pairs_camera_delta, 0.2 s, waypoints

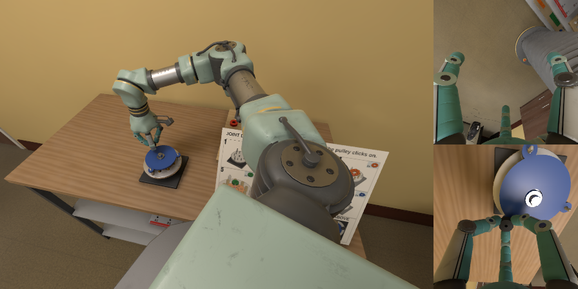R -243 -5 695, -1 66 75, -59 60 -54, 20, tips 0 -17 146, 16 9 146, -16 9 146. L -426 273 67, 0 67 74, 53 -63 57, 142, tips 0 82 147, 71 -41 147, -71 -41 147. Base. Head -58 48. Camera 616, 0 -67 -74

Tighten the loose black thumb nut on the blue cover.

R: position x=+1 y=+0 z=-1 rotation rx=-0.1 ry=+21.1 rz=+23.4 grip=-14 thumb thumb_x=+0 thumb_y=+8 thumb_z=-4 index index_x=-11 index_y=-6 index_z=-6 middle middle_x=+12 middle_y=-7 middle_z=-7 | L: position x=+1 y=-1 z=-1 rotation rx=+0.1 ry=-0.1 rz=+0.1 | base forward=+0 left=+0 turn_left=+0.0 | head pan=+0.1 tilt=+0.0
